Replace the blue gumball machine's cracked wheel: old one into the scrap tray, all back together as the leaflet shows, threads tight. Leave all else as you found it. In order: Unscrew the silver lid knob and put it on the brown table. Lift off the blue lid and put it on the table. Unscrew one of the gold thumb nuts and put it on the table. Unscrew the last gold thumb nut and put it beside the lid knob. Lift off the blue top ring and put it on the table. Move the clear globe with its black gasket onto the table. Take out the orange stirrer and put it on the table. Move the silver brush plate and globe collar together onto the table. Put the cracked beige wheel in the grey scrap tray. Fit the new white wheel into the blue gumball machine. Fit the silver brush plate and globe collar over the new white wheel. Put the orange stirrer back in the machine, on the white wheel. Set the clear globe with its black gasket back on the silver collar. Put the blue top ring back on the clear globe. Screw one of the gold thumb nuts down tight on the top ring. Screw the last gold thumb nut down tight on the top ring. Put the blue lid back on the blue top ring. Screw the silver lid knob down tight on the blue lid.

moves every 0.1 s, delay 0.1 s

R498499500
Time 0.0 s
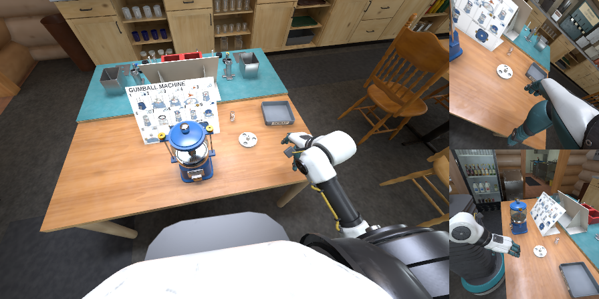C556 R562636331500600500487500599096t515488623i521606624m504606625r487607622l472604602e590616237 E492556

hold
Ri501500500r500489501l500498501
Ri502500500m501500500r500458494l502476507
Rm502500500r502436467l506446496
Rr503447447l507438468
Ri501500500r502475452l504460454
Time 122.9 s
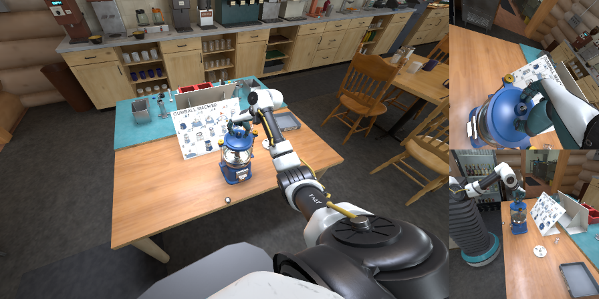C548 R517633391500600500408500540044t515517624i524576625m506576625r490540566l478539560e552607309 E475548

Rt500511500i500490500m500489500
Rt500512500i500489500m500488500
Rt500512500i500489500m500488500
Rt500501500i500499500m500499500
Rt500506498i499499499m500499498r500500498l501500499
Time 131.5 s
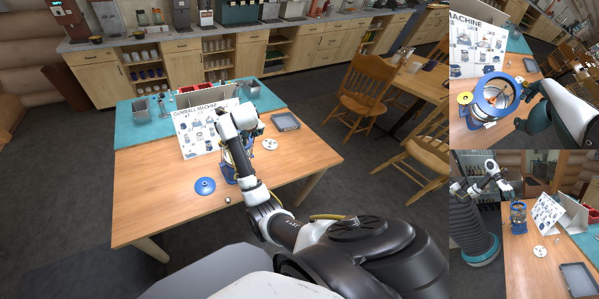C547 R526626378499600499551501586040t515519624i524574625m506574625r490541566l479539559e530623291 E475548

R515499523500531500500
R515499523500530499500
R516498523500530499500
R517497523501530499500
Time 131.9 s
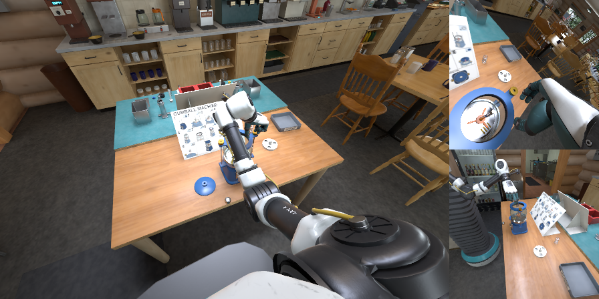C547 R532627387499600499581501558040t515519624i524574625m506574625r490541566l479539559e528615301 E475548

R515496520501526500500
R512498515501521500500
R506498507500512500500
R502498501500505499500
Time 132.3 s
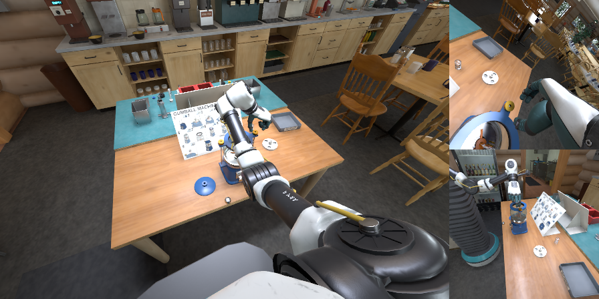C548 R538627395499600500596501529040t515519624i524574625m506574625r490541566l479539559e526605311 E475548

hold
hold
R500498499
R499501502500505500500
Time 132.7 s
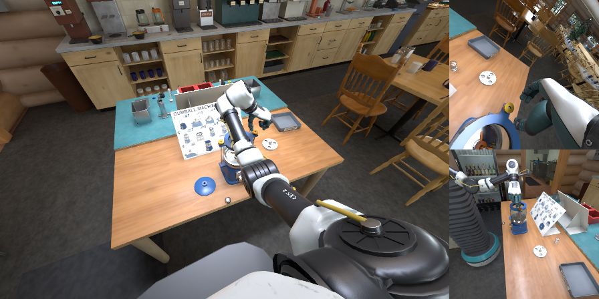C548 R538626395500600500596500527040t515519624i524574625m506574625r490541566l479539559e526604313 E475548

R498506505500513500500
R497511508500521500500
R497515508501525500500
R498516506501526500500
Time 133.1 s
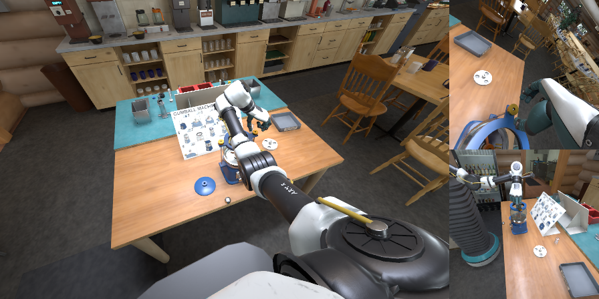C548 R538630398500600500600500508040t515519624i524574625m506574625r490541566l479539559e523598316 E475548

R498515502501524500500
R499510499500518500500
hold
R500500498
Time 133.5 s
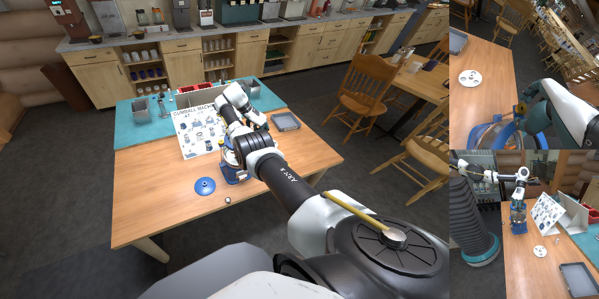C548 R537636399500600500598500479040t515519624i524574625m506574625r490541566l479539559e519584323 E475548

hold
hold
Rt500505500i500496500m500496500
R499498498500499500500t500512500i500489500m500489500
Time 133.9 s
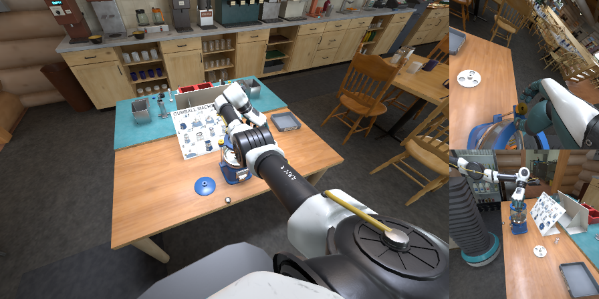C548 R538636399500600500598500479040t515519624i524574625m506574625r490541566l479539559e519582324 E475548

hold
R499498497500498500500
R500498497501498500500t500505498i500498499m500499499r500500499
R500498497500498500500t501515495i499494498m500494497r500500497l500500498
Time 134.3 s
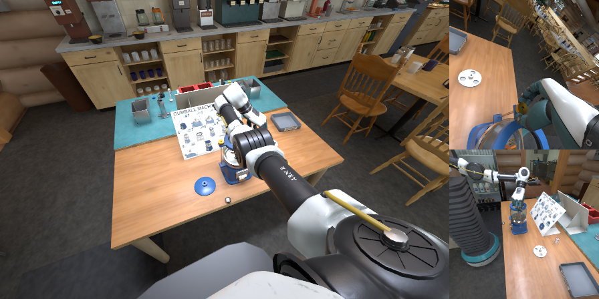C548 R537636399500600500598500481021t515529625i524564625m506565625r490541566l479539559e519583324 E475548

R500498498500498500500t502525490i498490496m499490495
R500498498500496500500t502525491i498489497m499489496r500500497l501500497
R501498498500487500500t502525491i498488496m499488496r500500497
R501497497500477500500l501500498
